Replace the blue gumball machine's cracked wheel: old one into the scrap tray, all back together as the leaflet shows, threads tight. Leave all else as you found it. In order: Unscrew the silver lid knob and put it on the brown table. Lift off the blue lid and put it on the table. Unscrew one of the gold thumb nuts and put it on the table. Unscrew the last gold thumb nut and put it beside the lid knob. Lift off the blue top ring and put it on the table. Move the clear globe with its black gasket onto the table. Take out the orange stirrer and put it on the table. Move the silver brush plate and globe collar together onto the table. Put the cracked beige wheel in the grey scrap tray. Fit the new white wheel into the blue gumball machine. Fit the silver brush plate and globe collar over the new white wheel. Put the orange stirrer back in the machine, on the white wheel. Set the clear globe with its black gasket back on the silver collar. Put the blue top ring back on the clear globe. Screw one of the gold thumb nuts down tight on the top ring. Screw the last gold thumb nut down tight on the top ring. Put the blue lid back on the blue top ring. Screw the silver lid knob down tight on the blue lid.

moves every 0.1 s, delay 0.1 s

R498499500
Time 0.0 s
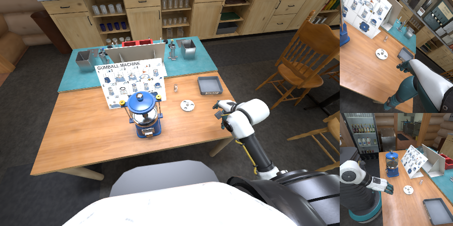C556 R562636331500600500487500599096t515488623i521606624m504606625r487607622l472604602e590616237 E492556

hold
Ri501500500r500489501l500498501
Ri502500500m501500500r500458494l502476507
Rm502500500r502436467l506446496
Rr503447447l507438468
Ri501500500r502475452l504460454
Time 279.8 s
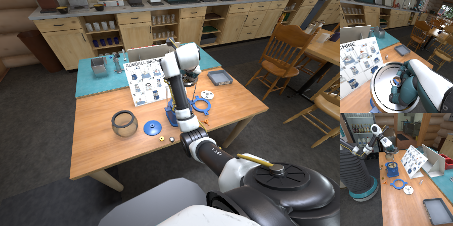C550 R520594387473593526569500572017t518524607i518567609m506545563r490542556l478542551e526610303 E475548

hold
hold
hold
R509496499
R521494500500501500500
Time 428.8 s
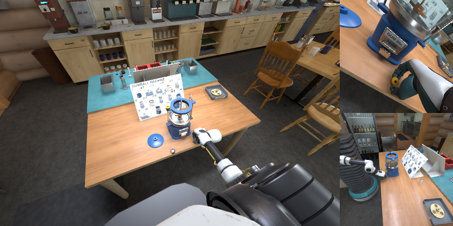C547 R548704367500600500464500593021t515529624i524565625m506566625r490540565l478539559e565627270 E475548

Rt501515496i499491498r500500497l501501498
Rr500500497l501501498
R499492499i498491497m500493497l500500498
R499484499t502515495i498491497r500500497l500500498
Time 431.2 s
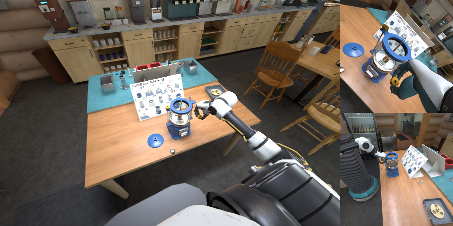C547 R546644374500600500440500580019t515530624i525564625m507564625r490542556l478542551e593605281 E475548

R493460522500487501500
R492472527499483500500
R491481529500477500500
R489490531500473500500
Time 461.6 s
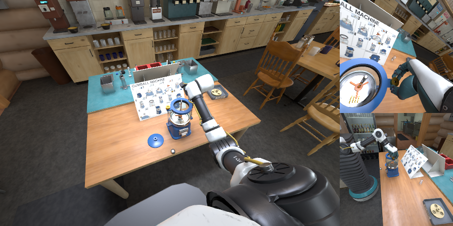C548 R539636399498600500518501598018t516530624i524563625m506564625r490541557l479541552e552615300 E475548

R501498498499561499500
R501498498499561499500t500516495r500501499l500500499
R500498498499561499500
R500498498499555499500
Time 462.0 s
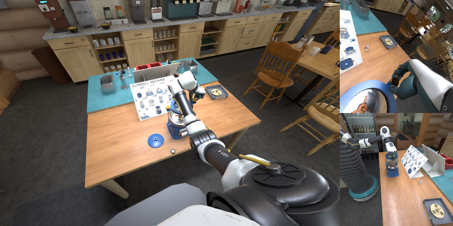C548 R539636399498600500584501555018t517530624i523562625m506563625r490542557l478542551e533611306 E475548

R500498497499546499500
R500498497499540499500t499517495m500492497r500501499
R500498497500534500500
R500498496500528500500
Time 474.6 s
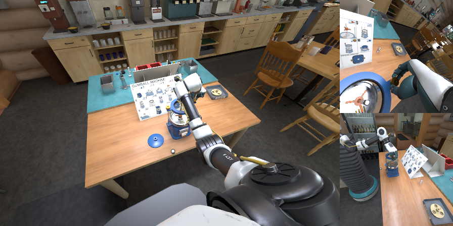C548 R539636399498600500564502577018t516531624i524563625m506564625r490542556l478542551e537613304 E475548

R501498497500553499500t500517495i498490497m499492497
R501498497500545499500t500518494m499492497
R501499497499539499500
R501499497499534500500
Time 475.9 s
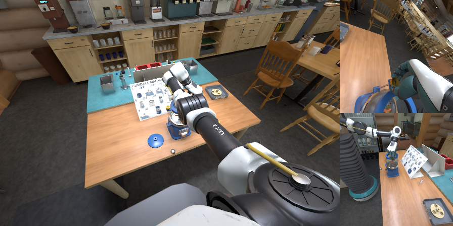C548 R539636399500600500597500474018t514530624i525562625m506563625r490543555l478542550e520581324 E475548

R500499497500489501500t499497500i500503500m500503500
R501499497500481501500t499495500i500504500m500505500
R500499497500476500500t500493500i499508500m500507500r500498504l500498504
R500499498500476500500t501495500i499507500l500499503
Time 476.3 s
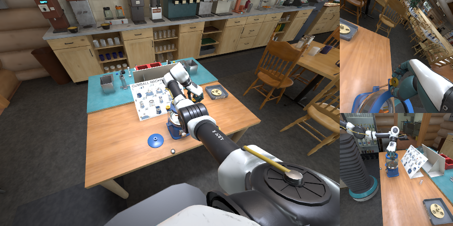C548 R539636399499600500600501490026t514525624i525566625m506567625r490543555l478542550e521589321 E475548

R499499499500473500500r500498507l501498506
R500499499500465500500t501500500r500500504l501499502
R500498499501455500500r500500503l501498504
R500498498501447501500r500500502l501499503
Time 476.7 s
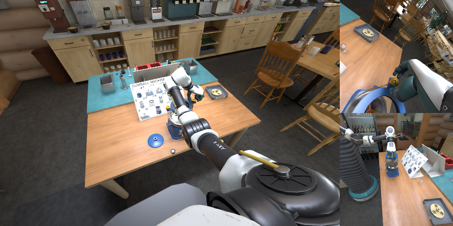C548 R539637399500600499595501531035t515522624i524572625m506571625r490541562l478540556e526602314 E475548

R500497498501441501500r500500502
R500498498500439500500r500500502
R500498499501438500500r500500502l500500501
R499498499501439500500
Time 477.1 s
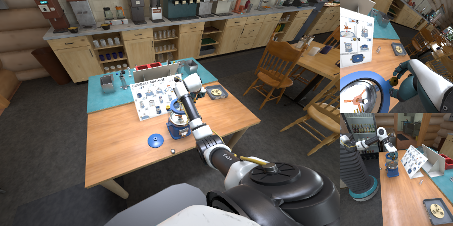C547 R539637399500600499545501589035t515522624i524572625m506571625r490541564l479539559e539614303 E475548

R499497499501438501500r500499501
R498497499500440501500
R499498499500442501500
R499498499500445501500
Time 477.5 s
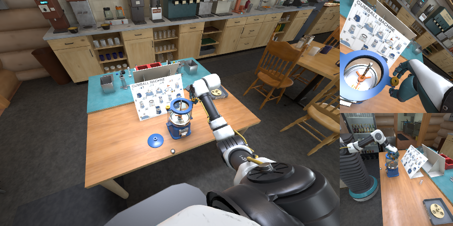C547 R538636399501600500466501594035t515522624i524572625m506571625r490540566l479539559e559613301 E475548

R500498499500447501500
R500497500500450502500
R500498500499455501500
R500497499499460501500
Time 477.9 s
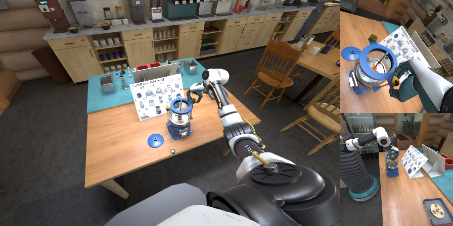C548 R539637399500600500414500551035t515522624i524572625m506571625r490540566l479539559e564603309 E475548

R499497499500463500500
R499497498500468500500
R498497498500473500500
R499497497500483500500
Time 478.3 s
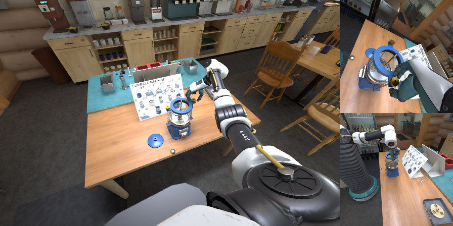C548 R539637399500600499400500506035t515522624i524572625m506571625r490540566l479539559e555590321 E475548

R499497496500492500500
R500498496
hold
R499498497501500500500
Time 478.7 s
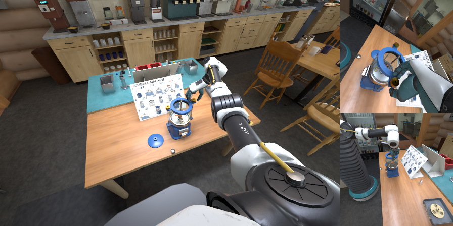C548 R539637399500600499400500495035t515522624i524572625m506571625r490540566l479539559e550581326 E475548

hold
R499498497
hold
Rt500507500i500493500m500493500
R499498497500501500500t500511500i500489500m500489500
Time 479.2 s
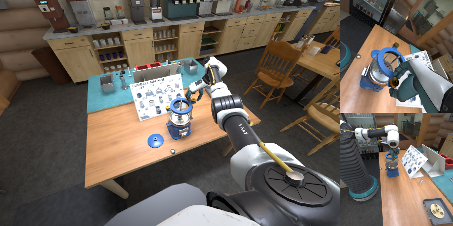C548 R539637399500600500400500494034t515522624i524572625m506571625r490540566l479539559e550582326 E475548

Rt500505500i500494500m500495500
R499498498500502500500t500506499i499498499m500498499
R499497498500502500500t501512497i499498499m500496498r500500497l501501498
R499497498500502500500t502519494i498493498m500492497
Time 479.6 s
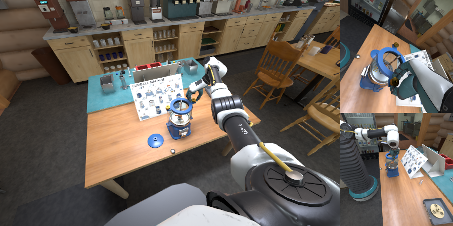C548 R539637399500600500400500496021t515529624i524564625m506565625r490540566l479539559e550582325 E475548

R499497498500505500500i499493498m500492497r500500497l501501497
R499497498500513500500t502518494i499491497m500490496r500500497l501500497
R499497498501520500500i499491498
R499497498501524500500i499492498r500500497l500500498
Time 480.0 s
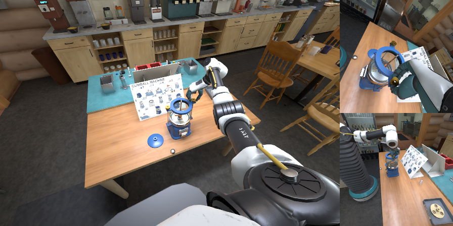C548 R539637399500600499400500508018t514531624i524563624m506565625r490540562l479540556e553587323 E475548

R499497498500526500500r500501497l500500498
R500497498500534500500
R499498498500543500500t506518495r500501497l500501498
R499498498500550500500
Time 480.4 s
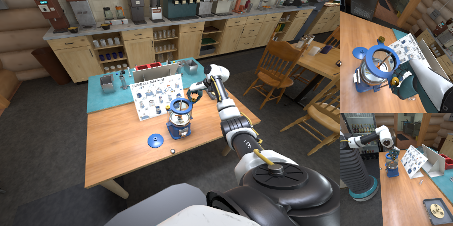C548 R539637399500600499411500545018t512531624i525563625m506565625r490541559l479540553e561599313 E475548

R500498499500553500500
R500498499500554500500t509518494r500501499l500501499
R500498498500556500500
R499498498500556500500t512517494i497491497r500501499l500501499
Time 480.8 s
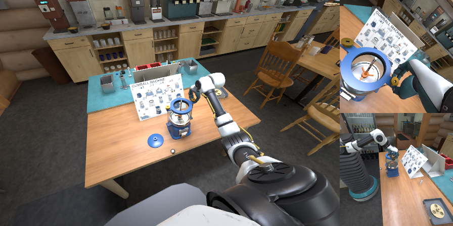C548 R539637399499600499461500592016t509532623i525563625m507564625r490541557l478541552e563610302 E475548

R498498497500557500500
R498498498499557499500t515516495i497489497m499493498r499501499
R496498498499557500500
R494497498499557500500t508516495i498489497m500496499
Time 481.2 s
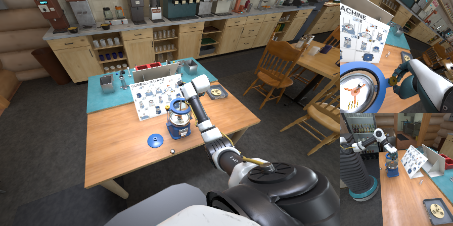C548 R539637399499600500535500594011t508535622i524564625m506557622r490542556l478542551e547616300 E475548

R494497499499557499500
R493497500499550499500t508514496
R494497501499536499500t510511497i498489497m500498500
R495497500500521500500t511510497
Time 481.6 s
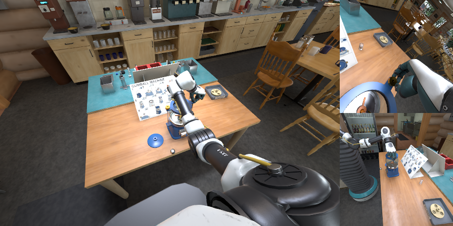C547 R539637398499600500587500549003t505541621i524563625m506555622r489543556l478542551e531610308 E475548

R496497500499510500500t512508499i499490498
Rt512504500i499492498m500499500
Rt511501501i499494498m500501501
R495497500t511499502i498495499m500502502
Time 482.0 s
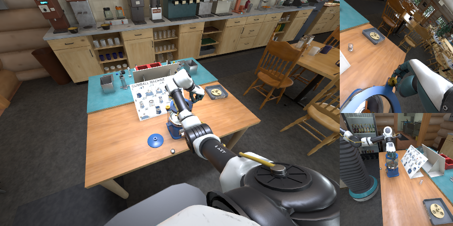C547 R539637399500600500593500537003t504541621i525562626m506556623r489543556l478542551e527606311 E475548

Rt511498502i498496499m500503502
Rt511493502i499500499m500506501r500500502l500499501
Rt510485503i500506500m500512501r501498507l501498503
Rt509480503i500511500m500516501r501498508l501498508
R495497501t510482502i500511500r500499504
R498492500t505489500i500507499r500500502l500499505
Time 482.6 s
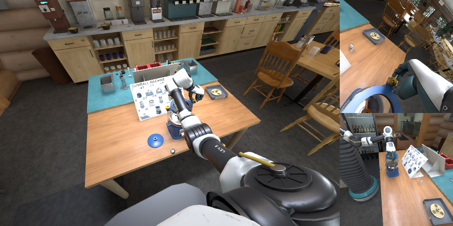C547 R539636399500600501593500537025t511528624i524568626m506567625r490541562l479540554e527606311 E475548

R500484499500499500500t502496500i500502500r500500502l500500502
R501479498500496500500r500500502
R500480497500492500500t499501500r500500502
R500487497500483500500
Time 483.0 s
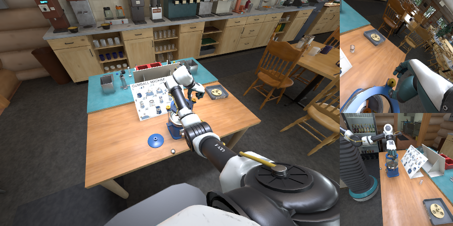C548 R539632399500600500592500539041t516518624i524575626m506574626r490541565l478539559e528605311 E475548

R500494498500475500500
R500498498500470500500
R500498499500469500500
R499498498500469500500
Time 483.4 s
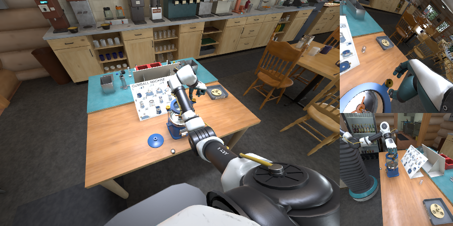C548 R539629399500600500577500564040t515519624i524574626m506574626r490541565l479539560e533609308 E475548

R499498499500469500500
R499498498500470500500
R499500499500472500500
R500507499500482500500
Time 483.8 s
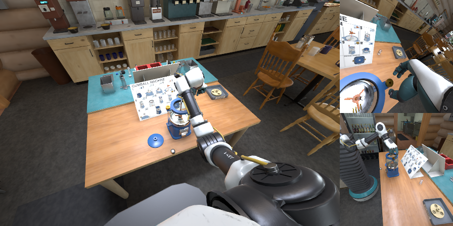C548 R539629399500600499544500590040t515519624i524574626m506574626r490541565l479539560e541613304 E475548

R500513499500492501500
R499517499
R499515499
R499509499
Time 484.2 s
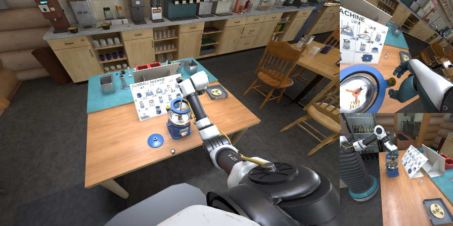C548 R539634399500600499529501596040t515519624i524574626m506574626r490541565l479539560e546615302 E475548

R500503498
R500498499501500500500
hold
hold
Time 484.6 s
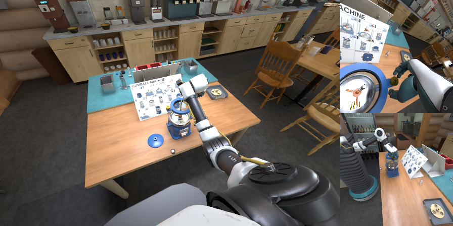C548 R539637399499600499529501596040t515519624i524574626m506574626r490541565l479539560e546616301 E475548

Rt500512500i500487500m500488500
R499498498500499500500
R499498498500498500500t500511500i500490499m500488499
R499498498500498500500t500504500i500497499
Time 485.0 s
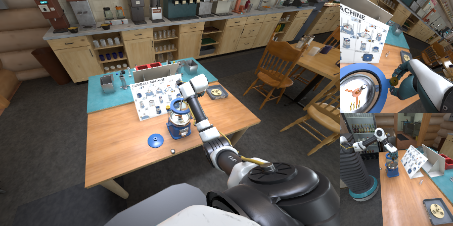C548 R539636399499600500528500596022t515528624i524565626m506565626r490541565l479539560e546616301 E475548

R499498498500498500500t500503499i499494498
R499498498500495500500t502514496i498488497m500492497r500500498l500500498
R499498498500481500500t503524491i497484495m500488494r500500497l501500497
R499498498500465500500t503526490i497483495m499486494
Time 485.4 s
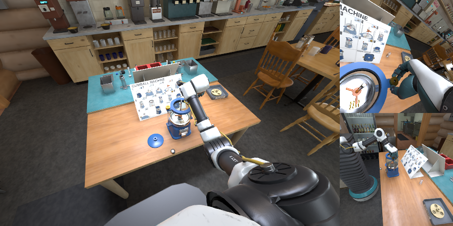C548 R539636399500600500523501597018t515530624i524564626m506563626r490541565l478539559e547616301 E475548

R499498498500455500500t503526490i497482494r500500497l501501497
R499497498500454500500t500526490i498481494r500500497
R498497497500463501500t497525490i498479493m500491496l500500498
R497497496500475501500t493524490r500500497l500500498
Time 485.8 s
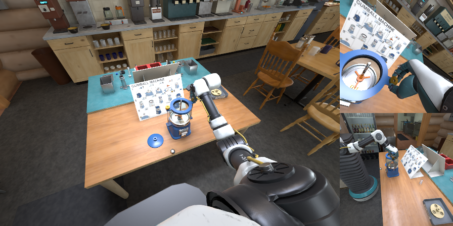C548 R539636399501600499468501595015t522532624i523566627m505558624r490541561l479540555e559612301 E475548

R497497496500487501500t493523491i498481494m501493497l500500498
R497497496t495521492i498483494r500501497l500501498
Rt498520493m501491496l500501498
R498498496500499500500t500517494i497485495l500501498
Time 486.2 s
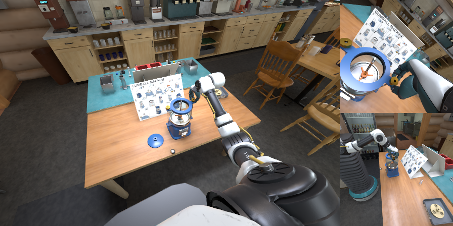C548 R539636399500600500454500589017t513532624i525564626m506562626r490541558l479541553e563610302 E475548

Rt502516495i497487496m500490496r499501499
R499498497500489500500t502515495l500501499
R499498497499472500500t503516495i498487496r499501499
R499498497499457500500r500501499
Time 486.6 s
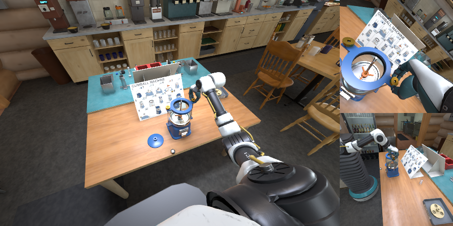C548 R539636399500600500446500584017t513531624i524564626m507563626r490542557l478542551e564609302 E475548

R499498496500451500500
R499498496500456501500t503518494
R499498496500467501500
R499498495499480500500
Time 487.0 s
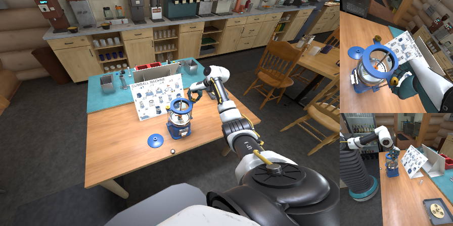C548 R539636399500600500409500541017t513531624i525563626m507562626r490543556l478542551e562600311 E475548

hold
Rt505518494m499490496
hold
hold
R500499496500519500500
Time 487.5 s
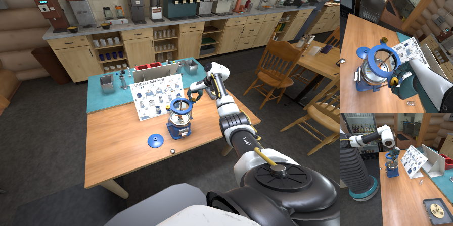C548 R539636399500600500404500529017t512531624i525563626m506562626r490543556l478542551e560596315 E475548

R500499496500538500500t507519494
R500498495500551500500
R500499495499554500500
R499499496499555500500
